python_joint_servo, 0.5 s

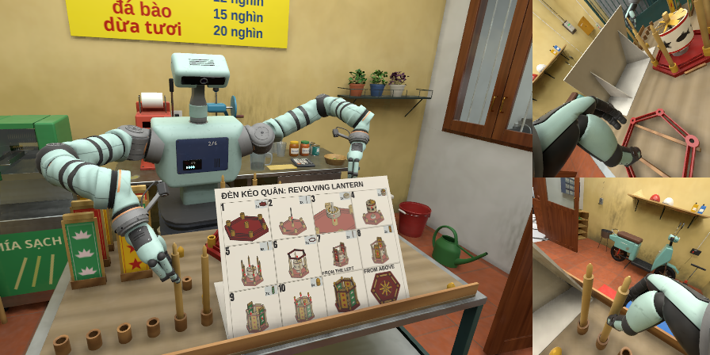R joints 86 57 -70 72 -102 54 -151, 672 -176 135, 0 47 -88, 100 0 0, 3, tips 13 28 104, 13 49 105, 6 37 55. L joints 47 117 -40 108 148 -61 -13, 420 411 186, 0 0 -100, -82 57 0, 40, tips 13 -13 104, 18 -66 105, 4 -66 105. Torso joints 263. Base. Camera 1193 -221 510, -87 37 -33, 39 92 3
right.servo_j([1.505, 0.995, -1.225, 1.252, -1.785, 0.936, -2.637])
right.gripper.move(0.003)
right.move_thumb(0.013, 0.028, 0.104)
right.move_index(0.013, 0.049, 0.105)
right.move_middle(0.006, 0.037, 0.055)
left.servo_j([0.816, 2.044, -0.692, 1.885, 2.580, -1.059, -0.221])
left.gripper.move(0.040)
left.move_thumb(0.013, -0.013, 0.104)
left.move_index(0.018, -0.066, 0.105)
left.move_middle(0.004, -0.066, 0.105)
torso.move(0.263)
base.move(0.000, 0.000, 0.000)

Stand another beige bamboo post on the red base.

right.servo_j([1.565, 1.125, -1.215, 1.478, -1.817, 0.998, -2.539])
right.gripper.move(0.000)
right.move_thumb(0.014, 0.037, 0.102)
right.move_index(0.015, 0.040, 0.102)
right.move_middle(0.006, 0.038, 0.052)
left.servo_j([0.816, 2.045, -0.693, 1.886, 2.580, -1.058, -0.222])
left.move_middle(0.004, -0.067, 0.105)
